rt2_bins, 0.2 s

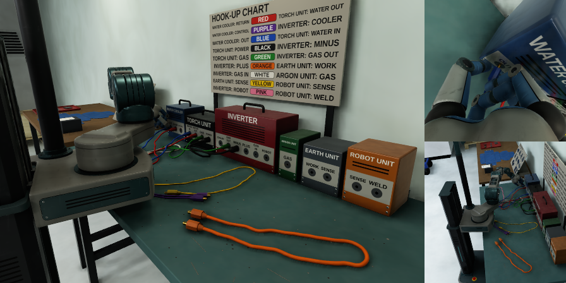R 437 643 62, 65 7 -76, 10 -99 0, 22, tips 0 -24 159, -13 0 129, 0 17 155, 23 0 97. Base. Camera -8 -726 391, 45 85 -28, 88 -47 -2

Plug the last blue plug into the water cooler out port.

0 122 125 125 128 126 140 211 128 130 129 128 128 128 128 133 130 128 128 128 128 128 128
